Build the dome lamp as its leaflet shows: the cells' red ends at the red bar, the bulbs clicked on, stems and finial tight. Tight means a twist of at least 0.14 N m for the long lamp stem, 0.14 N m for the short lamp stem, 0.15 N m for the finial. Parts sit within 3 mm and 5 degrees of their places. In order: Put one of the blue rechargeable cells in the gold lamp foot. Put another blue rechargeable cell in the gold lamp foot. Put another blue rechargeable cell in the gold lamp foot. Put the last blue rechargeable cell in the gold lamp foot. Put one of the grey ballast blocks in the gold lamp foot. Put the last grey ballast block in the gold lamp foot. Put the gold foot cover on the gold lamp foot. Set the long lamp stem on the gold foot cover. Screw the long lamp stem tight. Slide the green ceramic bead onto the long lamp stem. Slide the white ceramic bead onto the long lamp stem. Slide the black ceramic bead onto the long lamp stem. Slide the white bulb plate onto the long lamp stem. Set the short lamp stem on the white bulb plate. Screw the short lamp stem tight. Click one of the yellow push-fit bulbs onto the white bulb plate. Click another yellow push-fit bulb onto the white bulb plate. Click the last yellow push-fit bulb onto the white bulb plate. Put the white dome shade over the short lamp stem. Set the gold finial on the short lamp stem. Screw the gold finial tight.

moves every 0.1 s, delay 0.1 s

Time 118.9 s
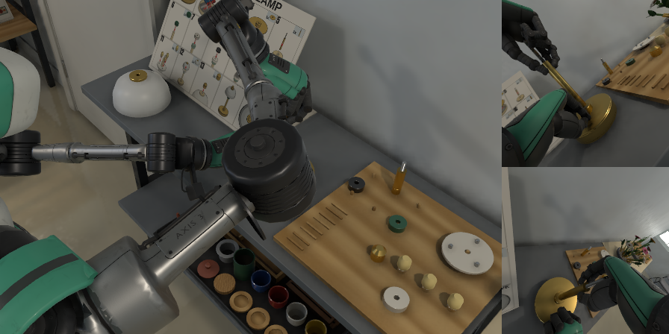C545 R520652436501600500600499506013t514532625i524560626m506560625r490543556l478542551e513608352 L509688431548586519421551467000t511448619i517443627m507456569r490458561l479460556e387680438

R503502502499441501500t500499500i500503500m500502500
R503503501499441501500t500499499m500502500
R503502501499441501500 L502520505
R503502501500443501500m500501500r500500501l500500501e511515472
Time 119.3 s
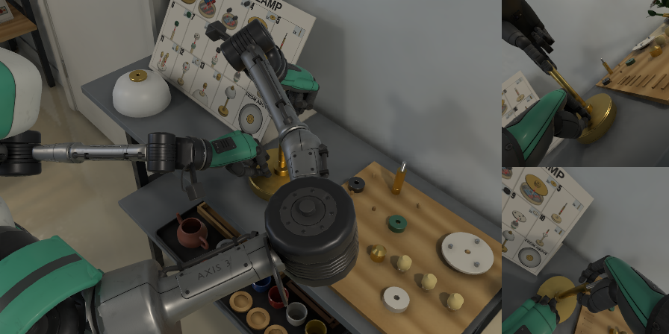C545 R520653436500600499567501574017t514531624i524563626m506562625r490543556l478542551e521613338 L509688431547586519421551467000t511448619i517443627m507456569r490458561l479460556e387680438

R504501502500446501500m500501500r500499502
R505501503500448501500
R505502503500449501500l500499501
R504503503500448501500r500500502l500500501
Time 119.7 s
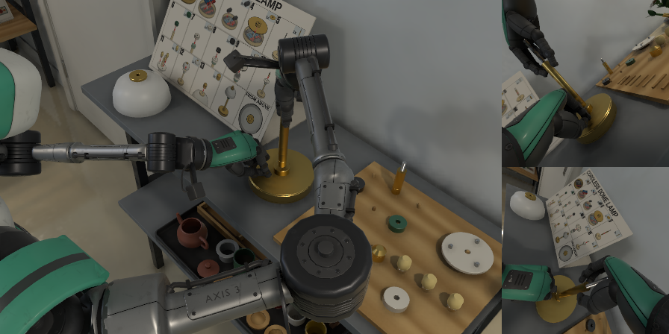C545 R520652436501600499484501599018t514530624i524563626m506563625r490542558l478542552e524622332 L509688431547586519421551467000t511448619i517443627m507456569r490458561l479460556e387680438

R503503503500446501500t501500501l501498503
R503502503500446501500r500499506l501499503
R503502503499452501500l501497504e479497548
R502502503499457501500r500499505l501498503
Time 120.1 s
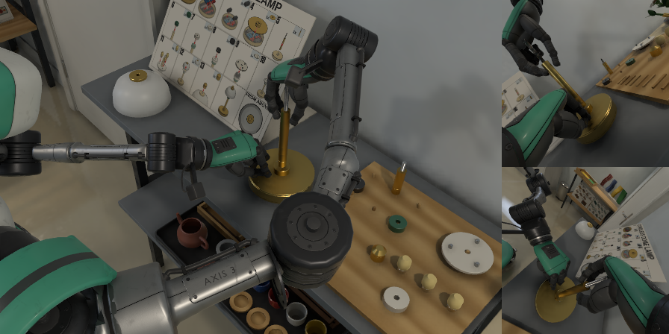C545 R521652436501600501419500559018t515530625i524563626m506563625r490541563l479540556e518625349 L509688431547586519421551467000t511448619i517443627m507456569r490458561l479460556e387680438

R502501503499467501500l501499503
R502502502499483500500r500500502
hold
Rl500500501
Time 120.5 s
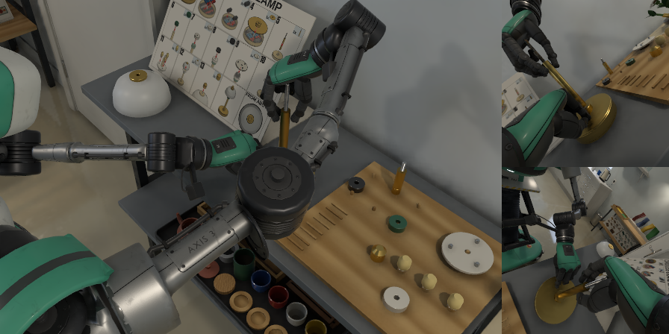C545 R521652436500600501405500532018t515530625i524563626m506563625r490540565l479539558e511623360 L509688431547586519421551467000t511448619i517443627m507456569r490458561l479460556e387680438

hold
hold
hold
hold
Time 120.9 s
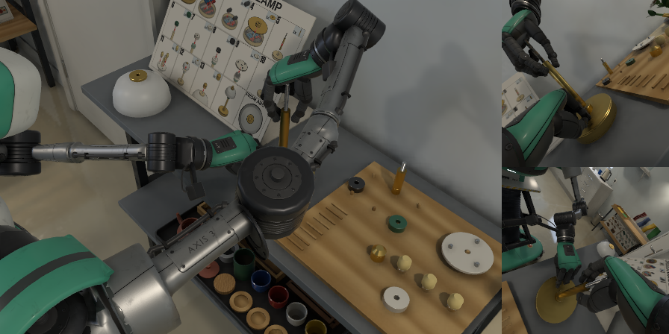C545 R521652436501600501405500532018t515530625i524563626m506563625r490540566l479539559e511622360 L509688431547586519421551467000t511448619i517443627m507456569r490458561l479460556e387680438

R503502503t500506500i499494500m500495500
R502502503499502501500
R502503503499507501500t500506500i500494500m500495500e506498491
R503503503500514500500t500504499i500498499m500499499
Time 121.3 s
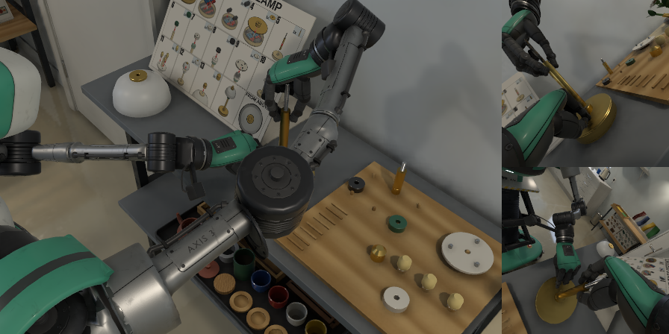C545 R520652436500600500406500534012t515533625i524560626m506560626r490540566l479539559e511622360 L509688431547586519421551467000t511448619i517443627m507456569r490458561l479460556e387680438

R503503502500529500500t501510496i499496498m500497498r500500499l500501499
R503504502500543500500t502516494i498493497m499495497r500500497l500500498
R503503501501550500500t503517494i498491497m499494497l501500497e523500448
R502502501501553500500r500500497l501501497
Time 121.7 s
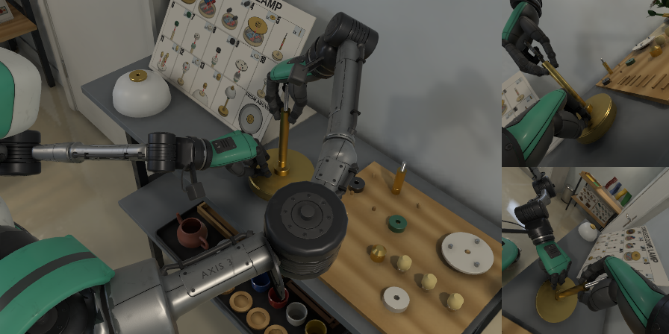C545 R521652436501600499434502575010t514535624i524560625m506558624r490540564l479539558e520623346 L509688431547586519421551467000t511448619i517443627m507456569r490458561l479460556e387680438

R501503502501553501500m500495498r500500497l501501497
R501503502501551501500t504515495r500500497e503483476
R502502502501550500500r500500497l500500498
R501502503501550500500
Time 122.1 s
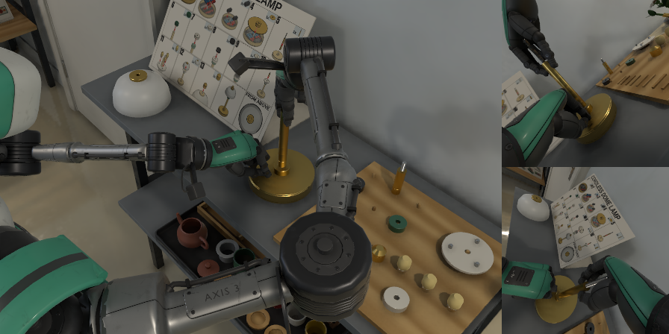C545 R520652436500600500506500600009t513535624i524560626m506558624r490540561l479540554e524619331 L509688431547586519421551467000t511448619i517443627m507456569r490458561l479460556e387679438

R502502503500551500500t505515495r500501497l500500498
R502502503499553499500e488480525
R502502504499555499500
R502502504499555499500t505515495r499501498l500501499e480485541
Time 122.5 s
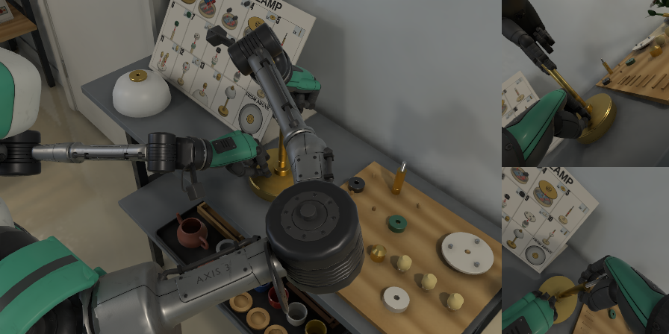C545 R520652436500600501575500567009t513535624i524560626m506558624r491541558l479540552e521611335 L509688431547586519421551467000t511448619i517443627m507456569r490458561l479460556e387680438

R503502504499555499500e476490546
R503501504499556499500e472495548
R503501503499546499500e475499539
R503501503499524499500t506516495i498491497r500501499l500501499
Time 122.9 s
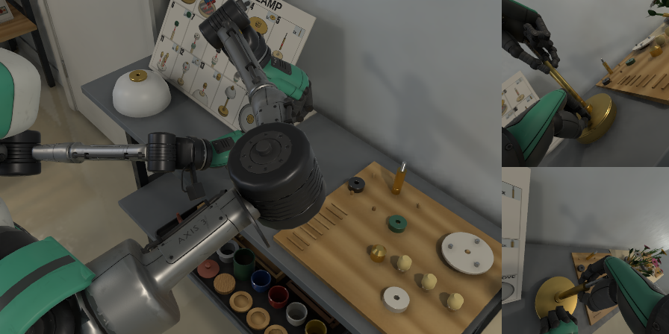C545 R520653436500600501599500486009t513535624i524559625m506558624r490542556l478541551e509607356 L509688431547586519421551467000t511448619i517443627m507456569r490458561l479460556e387680438

hold
hold
R503502502500500500500
hold
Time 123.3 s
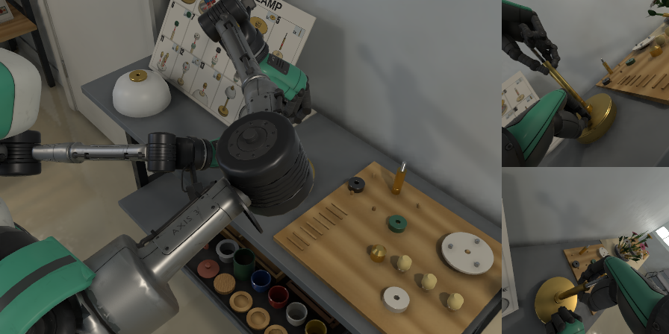C545 R520653436501600501598499480009t513535624i524559626m506558624r490543556l478542551e509607357 L509688431547586519421551467000t511448619i517443627m507456569r490458561l479460556e387680438

hold
hold
R503502503498498501500t506515496m500496499
R503501503498492501500t503507498i499496498m500498499
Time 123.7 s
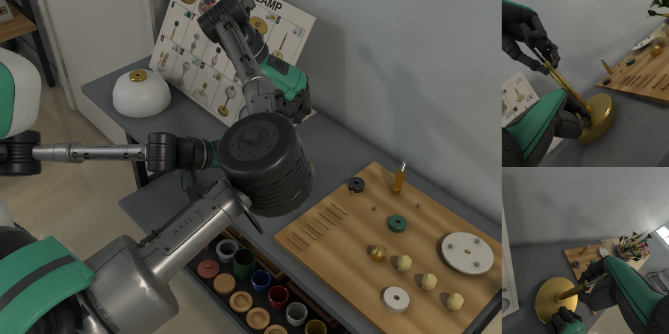C545 R520653436501600501598500481009t514535624i524559626m506558625r490543556l478542551e509607357 L509688431547586519421551467000t511448619i517443627m507456569r490458561l479460556e387680438

R504502503498473501500t500499500i500501500m500501500
R504502503499454501500e522499463
R503502502499445501500t500499500i500502500m500502500e524502455
R503502501499443500500t500499500i500502500m500502500
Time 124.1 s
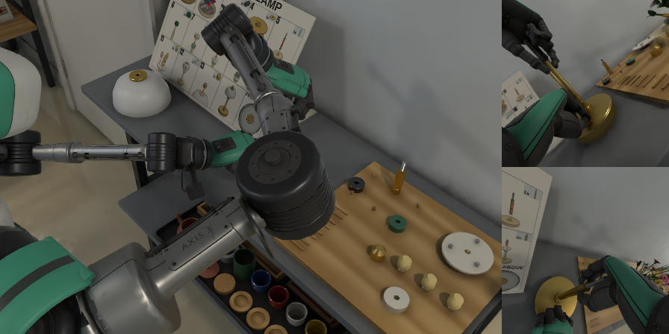C545 R520653436500600500596500528013t514532625i524561626m506559625r490543556l478542551e514606349 L509688431547586519421551467000t511448619i517443627m507456569r490458561l479460556e387680438

R503502502499443500500t500498500i500503500m500503500
R503502502499444501500i500502500
R504501502499446501500e510518479
R504501502500447501500e506515490
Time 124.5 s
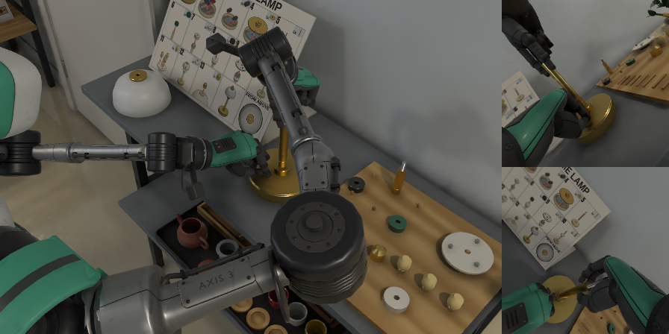C545 R520653436501600499543501590017t514531625i524563626m506562625r490543556l478542551e522613333 L509688431547586519421551467000t511448619i517443627m507456569r490458561l479460556e387680438

R504502503500448501500r500500501l500500501
R504502504500448501500r500498502l501498502
R504502504499447501500t501500500r500498506l501498505
R504502503499445502500r500499504l500499503
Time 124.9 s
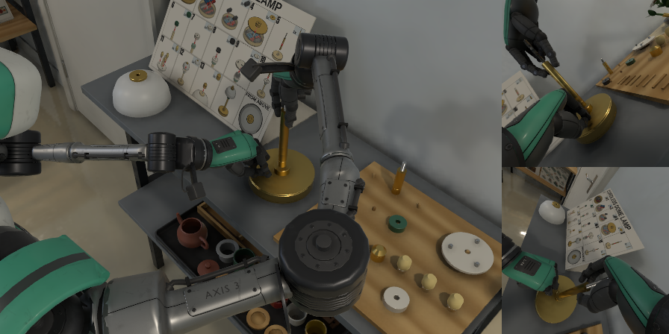C545 R521652436502600499457501590018t514530624i524564625m506562625r490541558l479540553e523622336 L509688431547586519421551467000t511448619i517443627m506456569r490458561l479460556e387680438

R503502503499448502500r500500503l500499503
R502502504500456501500m501501501r500501504l500500503
R501502503499461501500
R501501502499472501500l500501503
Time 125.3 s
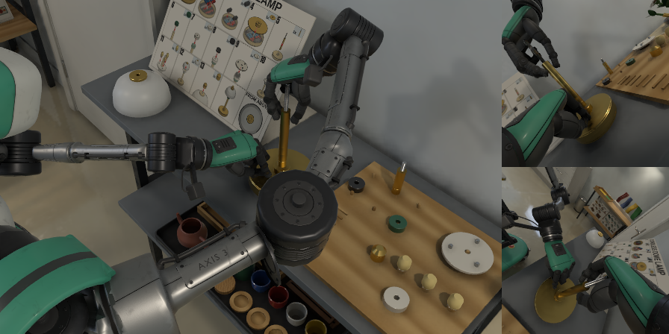C545 R521653437500600501409500542018t515530625i524564625m506563625r490541563l478540557e514623356 L509688431547586519421551467000t511448619i517443627m507456569r490458561l479460556e387680438

R501501502499487500500r500500502l500500502
hold
Rr500499501
Rr500499501l501499501
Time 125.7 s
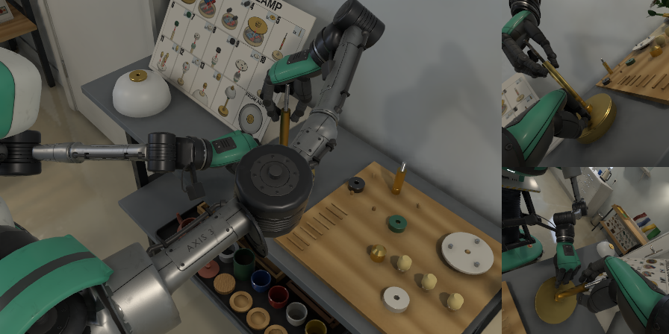C545 R520652437501600501405500532018t515530624i524564625m507564626r490541565l478540559e511622361 L509688431547586519421551467000t511448619i517443627m506456569r490458561l479460556e387680438

hold
hold
Rt500504500i500496500m500496500
R503503502500502501500t500505500i500495500m500494500
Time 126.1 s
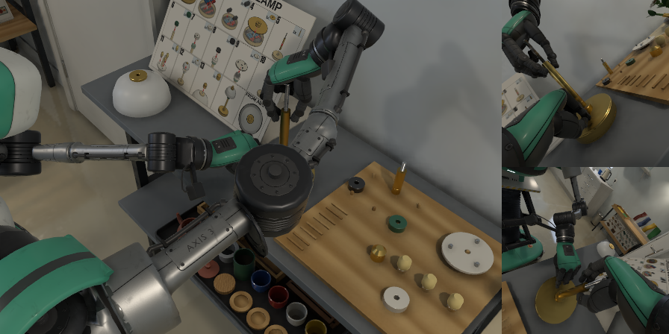C545 R520652437501600500405501532017t515531624i524563626m507563626r490540566l479539560e510622361 L509688431547586519421551467000t511448619i517443627m507456569r490458561l479460556e387680438

R503503502500507501500t500505500i500494500m500494500e508499490
R503502502499514500500t501500500m500494500
R503502502500529500500t501505499i499498499m499498499
R503503501500543500500t502511496i498495498m499495497r500500498l500501498
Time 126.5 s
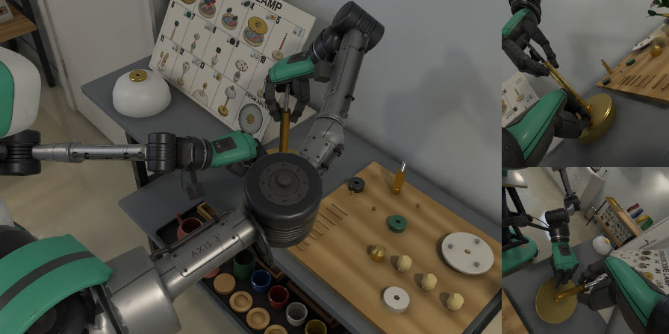C545 R520652437501600500412501547012t514532625i525559626m507558627r490540566l479539560e513622357 L509688431547586519421551467000t511448619i517443627m507456569r490458561l479460556e387679438

R503503500501550500500t502518494i498493497m499494496r500500497l501500497e523498445
R503503501501553500500t503517494i498492497
R502502501501553501500i498491497r500500497l501500497
R501502501501552500500r500500497e503482475
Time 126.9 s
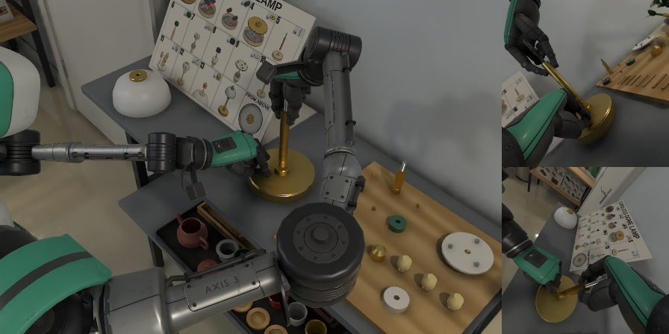C545 R521653436501600499468501595009t514535624i524560625m506557625r490540563l479539557e523621336 L509688431547586519421551467000t511448619i517443627m507456569r490458561l479460556e387679438

R501502502501551500500t503515495l500500498
R501502502501550500500m500493497r500500497l500500498 L502521504
R501502502501551499500e493480511 Le500503498
R501502503500553499500r500501497l500501498
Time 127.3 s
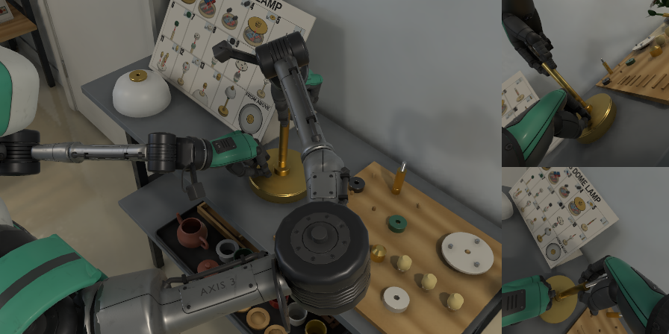C545 R520653436500600500551500586009t514535624i524560626m506558625r490540560l479539554e522612332 L509688431547586519421551467000t511448619i517443627m506456569r490458561l479460556e387679438

R502502503500555499500e484481533
R502502503500555499500
R502501503500555499500r500501498l500501498
R502501503499556500500e472494547
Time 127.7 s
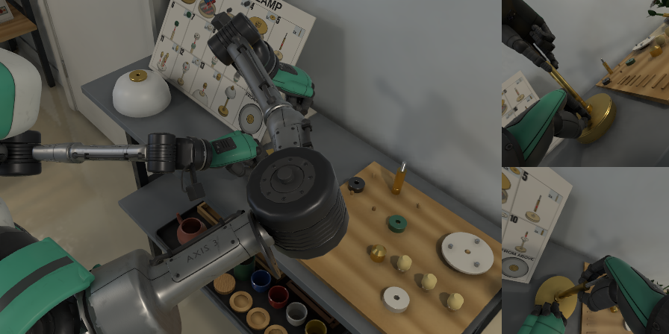C545 R520653436500600501598500521009t514535624i524560626m506557625r490541558l479540552e515606347 L509688431548586519421551467000t511448619i517443627m506456569r490458561l479460556e387680438

R502501503499545500500
R502501503499523499500m500494497r499501499l500501499
hold
hold
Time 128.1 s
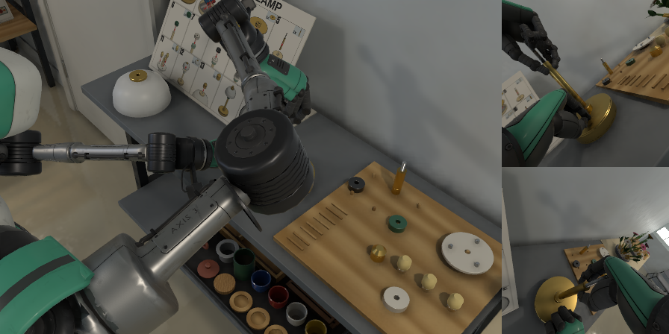C545 R520653436500600500598500480009t514535624i524560626m506558625r490542556l478541551e508606357 L509688431548586519421551467000t511448619i517443627m506456569r490458561l479460556e387680438

Rt503510497i499492497m500496498r500501500
hold
hold
R503500502i498493498
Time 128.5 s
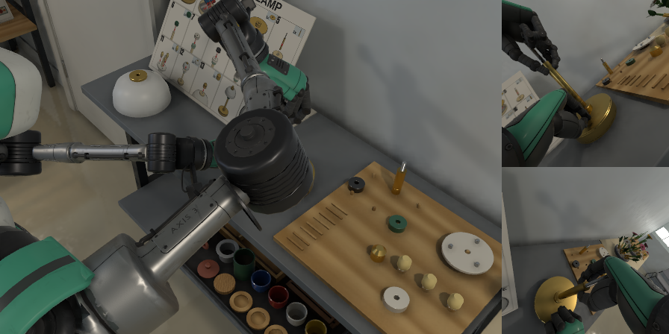C545 R520653436500600500598500480009t514534624i525560625m506558625r490543556l478542550e508606358 L509688431548586519421551467000t511448619i517443627m506456569r490458561l479460556e387680438

hold
R503500503500501500500
Rt502511497i498492497m500495498
Rt503513496i498491497
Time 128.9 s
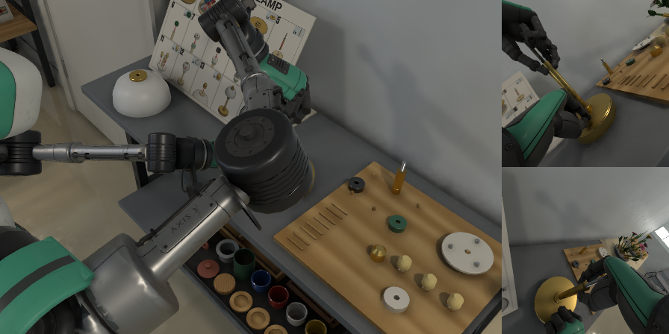C545 R520653436501600500598499480010t514534624i524560626m506558625r490543556l478542550e508606358 L509688431547586519421551467000t511448619i517443627m506456569r490458561l479460556e387680438

R503501502500499500500t502507498i499495498m500497498
R502501502500496500500t500501500i500499500m500500499
R503501502500485501500t500499500i500501500m500501500
R503501502499465501500t500498500i500502500m500502500
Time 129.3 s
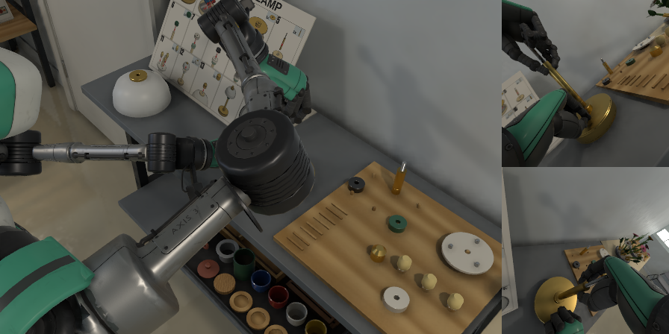C545 R520653436501600500599499485011t514533624i524561626m506558625r490543556l478542550e508606357 L509688431548586519421551467000t511448619i517443627m506456569r490458561l479460556e387680438

R503502501499450501500t500498500i500502500m500502500e524501459
R503502501499445501500t500498500i500503500m500503500
R503503502499444501500
R503504502499443501500e517516462
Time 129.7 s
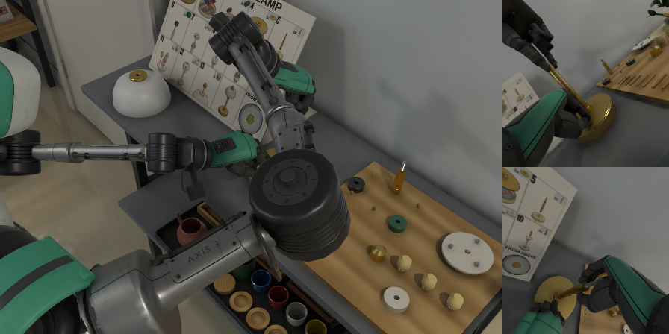C545 R520652436501600499583500555017t514531624i524563626m506561625r490543556l478542550e517607342 L509688431547586519421551467000t511448619i517443627m506456569r490458561l479460556e387679438

R503504502500445502500m500501500r500500501l500500501e513516470
R504502502500448502500m500501500r500499502l500499502
R504503502500450501500r500498503l500499503
R504503503500450502500t501500500r500498503l501498503
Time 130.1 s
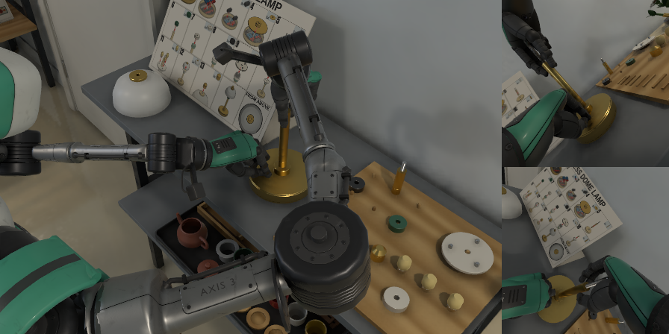C545 R520652436501600499517500599018t514530624i524564626m506563625r490542557l478541552e523614330 L509688431548586519421551467000t511448619i517443627m506456569r490458561l479460556e387680438

R504503504499450502500i500499500r500498503l501499504e499523520
R503503504499447502500r500498503l500500503e494521533
R502504503499445501500r500498503l500500503e487512544
R502504503499450501500r500500502e481504548
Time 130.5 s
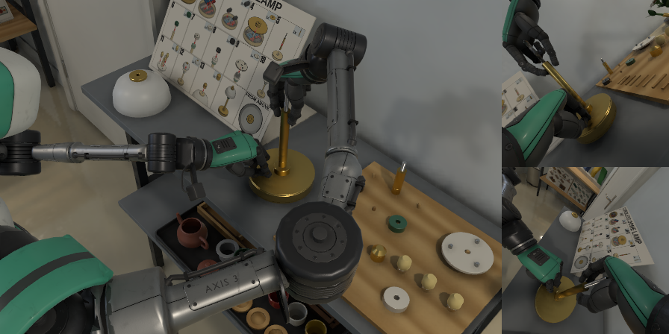C545 R521652436501600500443501582018t515530625i524564626m506563625r490539561l478540556e523623338 L509688431548586519421551467000t511447619i517443627m506456569r490458561l479460556e387679438

R502502504499457501500r500500502l500500502e474495547
R502503503499463501500r500500502e470491548
R502501502499477500500r500500502
Rl501500501
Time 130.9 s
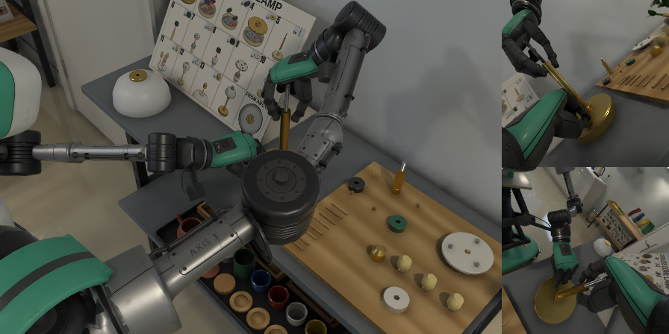C545 R521652437500600501406500534018t515530624i524563626m506563625r490539564l478540558e513622358 L509688431548586519421551467000t511447619i517443627m506456569r490458561l479460556e387680438

Rr500501502l501499502
Rl501499501
hold
hold
